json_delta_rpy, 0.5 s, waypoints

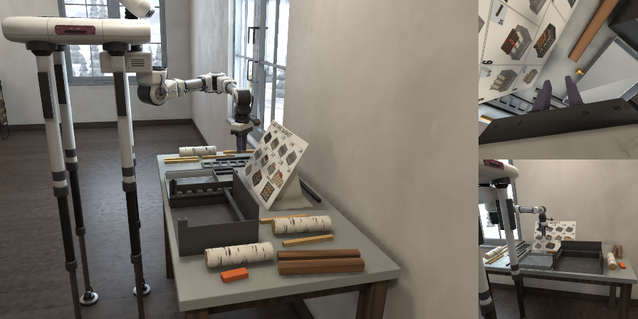R 598 -189 934, 0 0 -100, -72 -70 0, 28. Base. Camera 182 -1728 1424, 24 92 -32, 97 -25 2

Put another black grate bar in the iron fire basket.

{"arm": {"position": {"x": 67.1, "y": 193.4, "z": -24.7}, "rotation": {"roll": 0.1, "pitch": 0.0, "yaw": 24.8}}}
